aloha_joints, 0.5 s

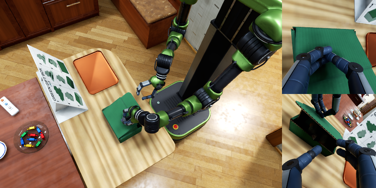R joints -37 -15 125 6 -73 65, 470 -5 187, 87 1 -49, 37 -67 64, 31, tips 0 -24 145, 12 24 147, -12 23 147. L joints -2 14 90 60 -85 84, 621 59 151, 35 -35 -87, -14 -94 31, 0, tips 0 0 143, 12 -2 146, -12 -4 144. Torso joints 638. Base. Camera 848 448 1319, -30 -36 -88, -85 53 7
[-0.039, 0.253, 1.568, 1.042, -1.482, 1.460, 0.00, 0.000, 0.000, 0.143, 0.012, -0.002, 0.146, -0.012, -0.004, 0.144, -0.645, -0.253, 2.187, 0.100, -1.280, 1.128, 0.24, 0.000, -0.024, 0.145, 0.012, 0.024, 0.147, -0.012, 0.023, 0.147, 0.638, 0.000, 0.000, 0.000]

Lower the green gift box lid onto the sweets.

[-0.038, 0.250, 1.570, 1.042, -1.482, 1.459, 0.00, 0.000, -0.015, 0.133, 0.012, 0.012, 0.138, -0.012, 0.008, 0.138, -0.806, -0.104, 2.024, -0.268, -1.508, 0.805, 0.28, 0.000, -0.026, 0.145, 0.012, 0.026, 0.147, -0.012, 0.026, 0.147, 0.638, 0.000, 0.000, 0.000]
